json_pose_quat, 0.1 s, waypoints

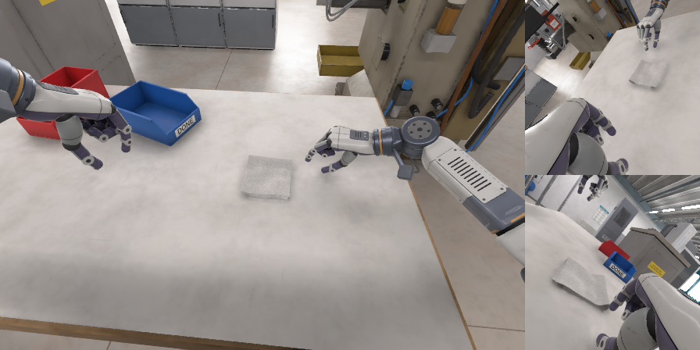R 599 -96 33, 10 52 -85, 16 83 53, 22, tips 15 21 124, 15 72 126, 7 44 74, -10 40 66, -21 39 59. L 430 288 193, 0 -1 -100, -83 56 0, 21, tips 15 -22 124, 15 -72 126, 7 -43 74, -10 -40 66, -22 -39 60. Base. Camera 129 6 489, 68 5 -73, 8 -100 0
{"right": {"position": [0.599, -0.096, 0.033], "rotation": [0.024, 0.090, 0.957, 0.275], "gripper": 0.022, "thumb": [0.015, 0.021, 0.124], "index": [0.015, 0.072, 0.126], "middle": [0.007, 0.044, 0.074], "ring": [-0.010, 0.040, 0.066], "little": [-0.021, 0.039, 0.059]}, "left": {"position": [0.430, 0.288, 0.193], "rotation": [0.002, 0.472, -0.882, 0.002], "gripper": 0.021, "thumb": [0.015, -0.022, 0.124], "index": [0.015, -0.072, 0.126], "middle": [0.007, -0.043, 0.074], "ring": [-0.010, -0.040, 0.066], "little": [-0.022, -0.039, 0.060]}, "base": [0.000, 0.000, 0.000]}

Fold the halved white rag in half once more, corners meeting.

{"right": {"position": [0.600, -0.095, 0.034], "rotation": [0.024, 0.088, 0.957, 0.274]}, "left": {"position": [0.429, 0.288, 0.192], "rotation": [0.003, 0.471, -0.882, 0.001], "thumb": [0.015, -0.021, 0.125], "little": [-0.021, -0.039, 0.059]}}
